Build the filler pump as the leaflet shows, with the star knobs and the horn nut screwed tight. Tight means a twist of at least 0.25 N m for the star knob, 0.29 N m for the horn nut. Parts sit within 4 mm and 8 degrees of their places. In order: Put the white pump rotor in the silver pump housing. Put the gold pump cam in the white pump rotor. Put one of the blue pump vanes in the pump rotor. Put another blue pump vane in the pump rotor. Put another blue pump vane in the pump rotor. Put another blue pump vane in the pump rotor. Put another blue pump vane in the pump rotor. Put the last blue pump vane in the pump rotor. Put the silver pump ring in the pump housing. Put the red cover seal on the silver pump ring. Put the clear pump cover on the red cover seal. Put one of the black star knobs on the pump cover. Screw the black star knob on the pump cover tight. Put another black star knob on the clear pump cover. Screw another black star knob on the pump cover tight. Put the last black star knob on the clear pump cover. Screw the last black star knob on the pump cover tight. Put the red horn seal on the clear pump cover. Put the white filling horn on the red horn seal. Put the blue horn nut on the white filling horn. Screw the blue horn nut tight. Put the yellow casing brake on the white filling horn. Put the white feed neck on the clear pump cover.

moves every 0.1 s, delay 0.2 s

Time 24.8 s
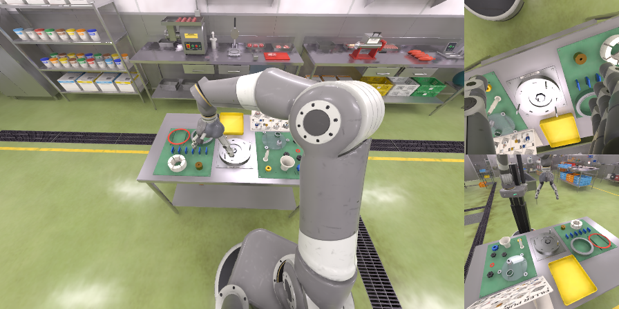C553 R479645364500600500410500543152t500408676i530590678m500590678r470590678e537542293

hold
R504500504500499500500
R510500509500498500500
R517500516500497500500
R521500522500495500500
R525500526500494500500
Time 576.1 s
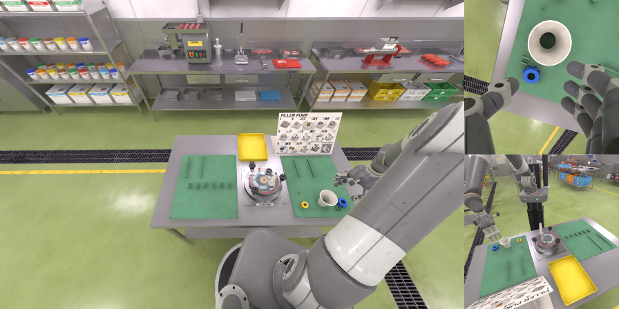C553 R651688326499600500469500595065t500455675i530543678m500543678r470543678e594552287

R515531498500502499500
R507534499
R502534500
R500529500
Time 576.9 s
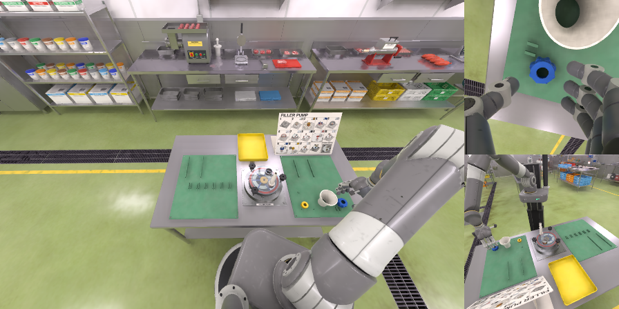C553 R661711325499600499474500597065t500455675i530543678m500543678r470543678e606567292

hold
hold
hold
R500504500t500501500i500499500m500499500
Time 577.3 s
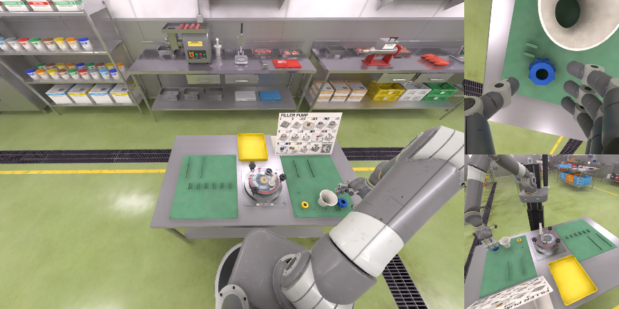C553 R661712325500600500474500597065t500455675i530543678m500543678r470543678e606567292

R499509500t500504500i500498500m500498500r500498500
R499514500t500501500i500499500m500499500r500500501
R500517500t500504500i500498500m500498500r500498501
R499518501t500501500i500499500m500499500r500499500
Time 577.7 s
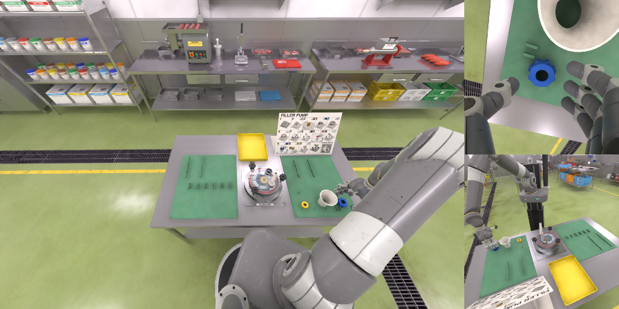C553 R661714325500600500474500597062t500456676i530542678m500542678r470543678e607569293

R500517501t500504500i500498500m500497500r500497500
R500514500t500499500i500499500m500499500r500498500
R500509499t500499500r500499500
R499504499
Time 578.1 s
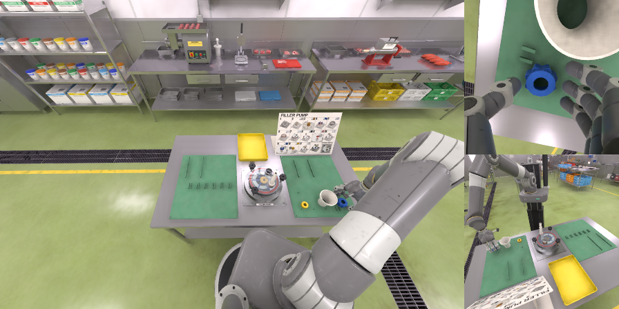C553 R661722325499600499474500597058t500459676i530541678m500541678r470541678e610575295

hold
R500500500
hold
Rt500504500i500496500m500496500r500496500
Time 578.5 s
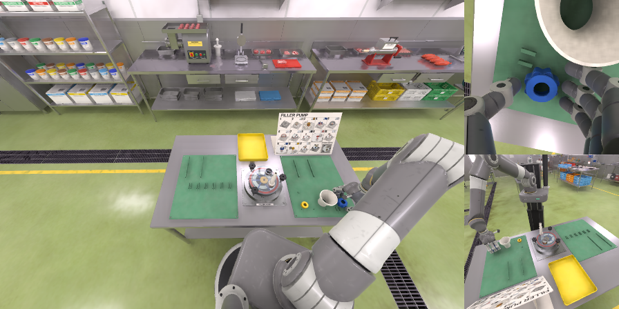C553 R661724325500600500474500597059t500457676i530541678m500541678r470541678e610575295

Rt500505500i500495500m500495500r500495500
Ri500495500m500495500r500495500
Rt500505500i500495500m500495500r500495500
Rt500505500i500495500m500495500r500495500
Rt500499500i500495500m500499500r500495500
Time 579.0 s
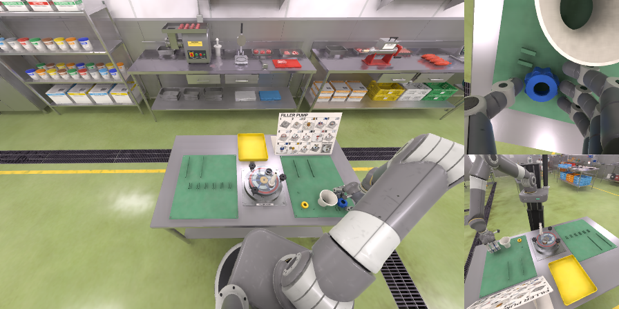C553 R661724325500600500474500597051t500461676i530536678m500536678r470536678e610575295

Rt500499500i500495500r500495500
Ri500495500r500495500
Ri500495500r500495500
Ri500495500r500495500
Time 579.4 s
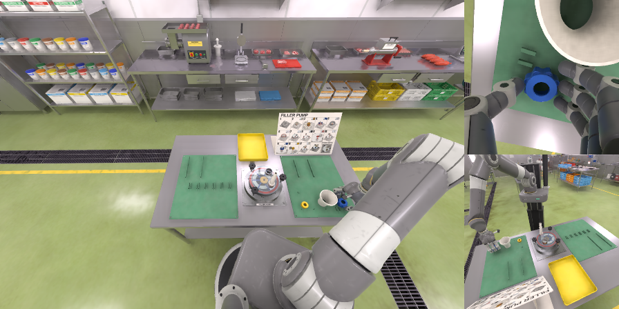C553 R661724325500600500474500597050t500462676i530530678m500535679r470530678e610575295

Ri500495500r500495500
Ri500495500r500495500
Ri500495500r500495500
Ri500495500r500495500
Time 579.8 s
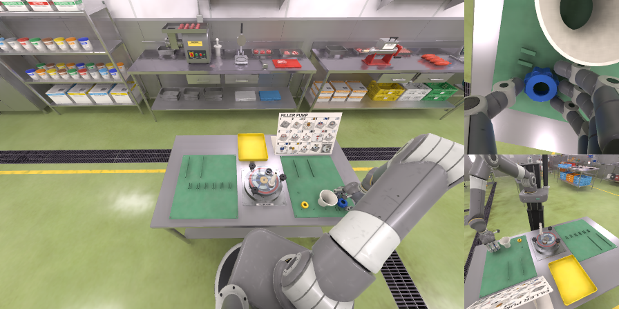C553 R661724325500600500474500597050t500462676i530524678m500535679r470524678e610575295

Ri500495500r500498500
Ri500495500r500500499
Ri500495500
Ri500495500
